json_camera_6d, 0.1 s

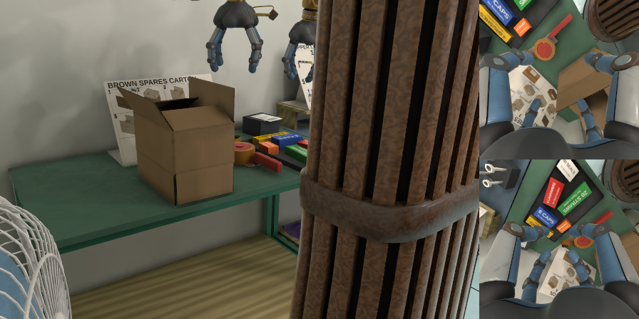R 213 -293 1438, -10 90 43, -87 13 -47, 60, tips 0 -40 179, 40 0 179, 0 40 179, -40 0 179. L -12 -293 1276, -2 93 37, 63 30 -71, 134, tips 0 77 179, 77 0 179, 0 -77 179, -76 -1 179. Base. Camera 1296, 1 -94 -33
{"right": {"position": [0.213, -0.293, 1.438], "rotation": [0.477, 0.424, -0.770, -0.873, 0.129, -0.470], "gripper": 0.060, "thumb": [0.000, -0.040, 0.179], "index": [0.040, 0.000, 0.179], "middle": [0.000, 0.040, 0.179], "ring": [-0.040, 0.000, 0.179]}, "left": {"position": [-0.012, -0.293, 1.276], "rotation": [0.773, -0.226, 0.593, 0.634, 0.299, -0.713], "gripper": 0.134, "thumb": [0.000, 0.077, 0.179], "index": [0.077, 0.000, 0.179], "middle": [0.000, -0.077, 0.179], "ring": [-0.076, -0.001, 0.179]}, "base": [0.000, 0.000, 0.000]}

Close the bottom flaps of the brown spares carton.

{"right": {"position": [0.212, -0.297, 1.434], "rotation": [0.477, 0.425, -0.770, -0.873, 0.129, -0.470], "gripper": 0.065, "thumb": [0.000, -0.045, 0.179], "index": [0.045, 0.000, 0.179], "middle": [0.000, 0.045, 0.178], "ring": [-0.045, 0.000, 0.179]}, "left": {"position": [-0.014, -0.294, 1.271], "rotation": [0.765, -0.229, 0.602, 0.644, 0.302, -0.703], "gripper": 0.139, "thumb": [0.000, 0.082, 0.179], "index": [0.082, 0.000, 0.179], "middle": [0.000, -0.081, 0.179], "ring": [-0.082, 0.000, 0.179]}, "base": [0.000, 0.000, 0.000]}
